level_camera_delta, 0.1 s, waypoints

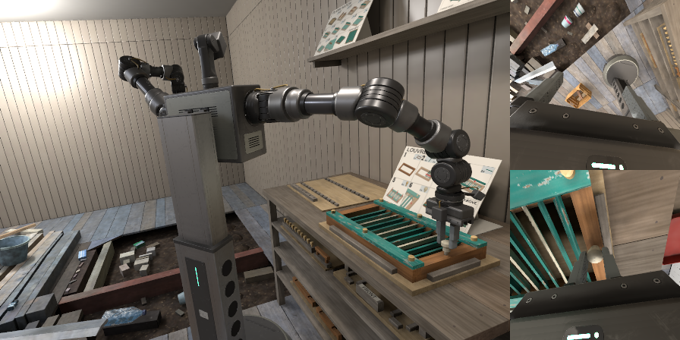R 513 458 764, 0 100 0, 30 0 -95, 27. L -421 93 1674, 0 100 0, 83 0 -55, 110. Base. Camera 560, -3 24 97, 99 11 0

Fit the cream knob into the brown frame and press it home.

R500503500501502500473 L500500500500501500500 B500500500
